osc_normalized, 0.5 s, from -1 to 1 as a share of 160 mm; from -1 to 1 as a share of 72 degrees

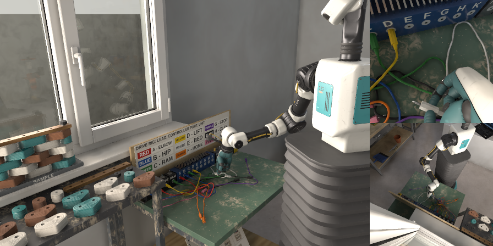R 333 -436 49, 29 49 -82, -10 -84 -53, 0, tips 18 34 106, 19 55 108, 6 45 63, -10 43 56, -22 42 51. Base. Camera 685 920 783, -13 -94 -30, -99 15 -4

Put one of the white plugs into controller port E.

[0.068, -0.130, 0.055, -0.012, -0.013, -0.439, 1.00, 0.000, 0.000, 0.000, 0.000, 0.000, 0.000, 0.000, 0.000, 0.000, 0.000, 0.000, 0.000, 0.000, 0.000, 0.000, 0.000, 0.000, 0.000]
